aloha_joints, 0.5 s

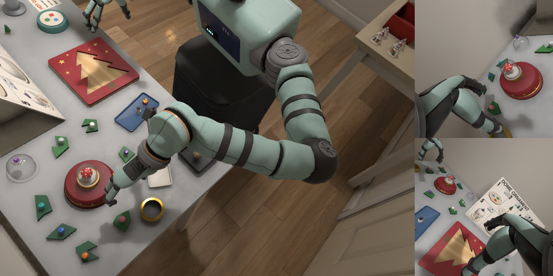R joints 132 72 -66 132 -129 117 -129, 459 -111 198, 0 0 -100, 100 0 0, 81, tips 13 -10 103, 18 89 104, 3 90 105. L joints 102 78 -64 105 96 -87 81, 645 242 100, 0 0 -100, -100 -1 0, 68, tips 12 1 105, 18 -80 105, 3 -79 105. Torso joints 77. Base. Camera 754 443 725, -45 -26 -85, -74 64 20
[1.772, 1.357, -1.113, 1.824, 1.673, -1.523, 1.409, 0.85, 0.012, 0.001, 0.105, 0.018, -0.080, 0.105, 0.003, -0.079, 0.105, 2.300, 1.251, -1.156, 2.302, -2.253, 2.036, -2.250, 1.00, 0.013, -0.010, 0.103, 0.018, 0.089, 0.104, 0.003, 0.090, 0.105, 0.077, 0.000, 0.000, 0.000]

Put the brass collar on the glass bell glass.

[1.727, 1.436, -1.168, 1.933, 1.603, -1.589, 1.696, 0.84, 0.012, 0.001, 0.105, 0.018, -0.080, 0.105, 0.003, -0.080, 0.106, 2.300, 1.251, -1.157, 2.302, -2.253, 2.036, -2.251, 1.00, 0.013, -0.010, 0.103, 0.018, 0.089, 0.104, 0.003, 0.090, 0.105, 0.077, 0.000, 0.000, 0.000]
